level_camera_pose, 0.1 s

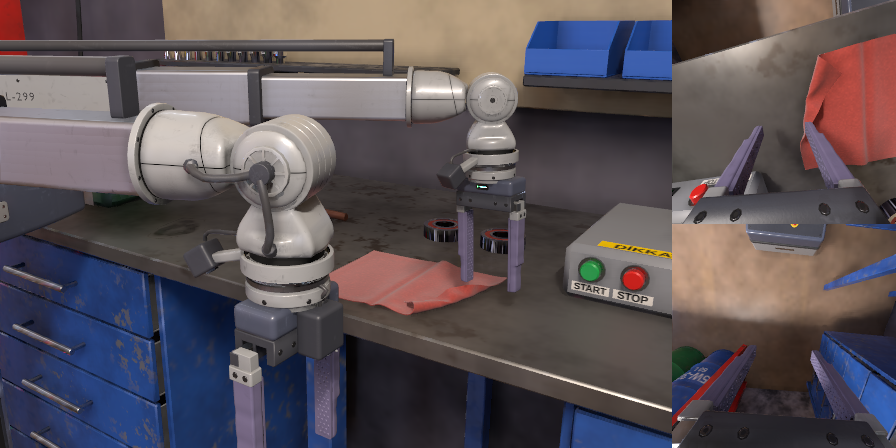R -38 336 472, 0 100 0, 58 0 81, 80. L 205 336 847, 4 100 -4, -73 6 68, 60. Camera 1279, 0 29 96, 100 1 0
R491584368500600500558500581080 L551584462504600496427506568060

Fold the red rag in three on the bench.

R490584368500600500558500581080 L548584463504600494438507578064
